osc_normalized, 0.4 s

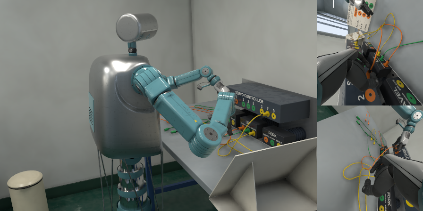R 446 -162 111, 23 -8 -97, 30 95 0, 13, tips 17 27 107, 17 66 108, 6 44 74. L 626 128 163, 51 1 -86, -1 100 0, 10, tips 20 -29 107, 18 -64 108, 7 -45 63. Base. Camera -274 -1385 653, 29 92 -26, 94 -32 -7

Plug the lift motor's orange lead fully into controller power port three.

[0.000, 0.000, 0.000, 0.000, 0.000, 0.000, 0.73, 0.000, 0.000, 0.000, 0.000, 0.000, 0.000, 0.000, 0.000, 0.000, -0.001, 0.001, 0.001, 0.000, 0.000, 0.000, 0.97, -0.012, -0.033, 0.000, 0.007, 0.037, 0.000, -0.006, 0.006, 0.056, 0.000, 0.000, 0.000]
